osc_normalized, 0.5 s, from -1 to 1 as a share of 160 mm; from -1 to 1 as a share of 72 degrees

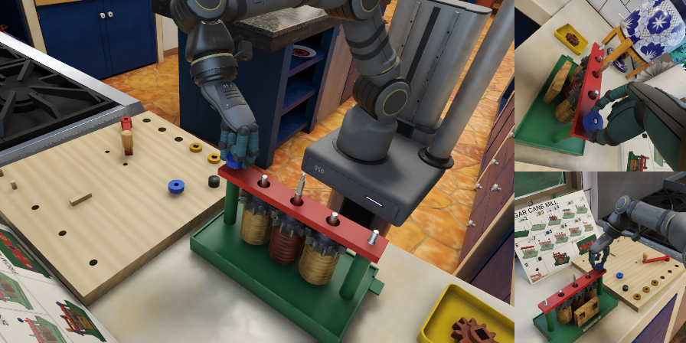R 527 -18 164, 0 0 -100, 26 97 0, 10, tips 3 24 105, 21 55 105, 5 37 62. Base. Camera 846 267 471, -63 -48 -61, -67 74 11

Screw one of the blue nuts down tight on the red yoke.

[0.000, 0.000, 0.000, 0.000, 0.000, 0.000, 0.80, 0.005, -0.089, 0.016, -0.026, 0.089, 0.023, 0.000, 0.000, 0.000, 0.000, 0.000, 0.000]
